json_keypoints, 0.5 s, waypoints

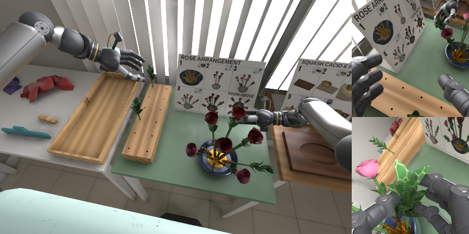R 625 -174 124, 4 96 -27, 66 -23 -72, 30, tips 0 -20 145, 23 14 147, 0 27 146, -23 11 146. L 619 248 333, 31 -74 -59, -92 -40 1, 74, tips 0 47 145, 23 -45 147, 0 -45 147, -23 -45 146. Base. Camera 129 14 739, 59 11 -80, 18 -98 0
{"right": {"points": [619.4, -289.3, 156.4, 608.0, -168.0, 142.2, 641.0, -179.5, 106.4], "thumb": [0.0, -20.3, 145.0], "index": [23.0, 13.5, 146.6], "middle": [0.0, 27.4, 145.9], "ring": [-23.0, 10.5, 146.3]}, "left": {"points": [580.8, 337.2, 403.8, 575.2, 229.5, 333.0, 661.8, 266.8, 332.3], "thumb": [0.0, 46.9, 145.1], "index": [23.0, -44.8, 146.9], "middle": [0.0, -45.1, 146.5], "ring": [-23.0, -44.6, 146.4]}, "base": [0.0, 0.0, 0.000]}

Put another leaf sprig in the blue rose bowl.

{"right": {"points": [609.7, -286.0, 148.5, 603.2, -166.5, 128.8, 626.2, -174.5, 103.9], "thumb": [0.0, -14.9, 143.6], "index": [23.0, 8.8, 145.2], "middle": [0.0, 26.4, 145.9], "ring": [-23.0, 6.9, 144.8]}, "left": {"points": [580.6, 337.0, 403.9, 575.3, 229.4, 333.2, 661.4, 266.6, 332.4], "thumb": [0.0, 47.2, 145.2], "index": [23.0, -45.2, 146.9], "middle": [0.0, -44.8, 146.5], "ring": [-23.0, -45.3, 146.2]}}
